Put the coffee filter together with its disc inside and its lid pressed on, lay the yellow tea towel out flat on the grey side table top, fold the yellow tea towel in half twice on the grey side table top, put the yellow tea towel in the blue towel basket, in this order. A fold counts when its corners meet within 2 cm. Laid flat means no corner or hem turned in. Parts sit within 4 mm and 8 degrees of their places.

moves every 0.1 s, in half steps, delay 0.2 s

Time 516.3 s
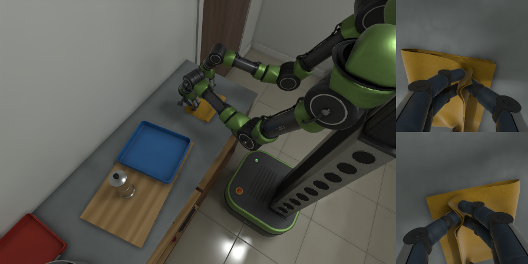C559 R522737462513596476582476447000t500493646i512503647m488505647e611684439 L503736431527596498418524553000t500508646i512495647m488495647e562684361

hold
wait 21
R505498498 L505498496
R509496496 L507498492
R510494493 L511498491
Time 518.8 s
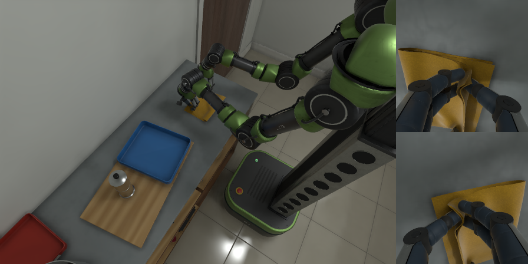C559 R521737463513596476581476447000t500493646i512503647m488505647e610683440 L502737432527596498418524553000t500508646i512496647m488495647e561684362

R512494492 L511498491
R513496494 L511498491
R513496494 L511498491
hold
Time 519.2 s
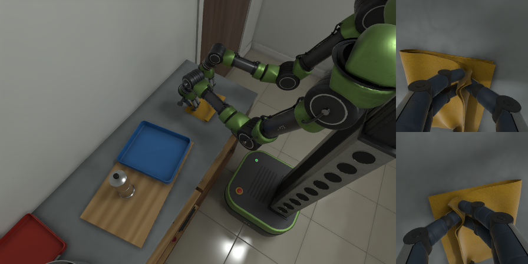C559 R522737462513596476581476447000t500493646i512503647m488505647e611684439 L503736431527596498418524553000t500508646i512496647m488495647e563684361

hold
hold
hold
hold
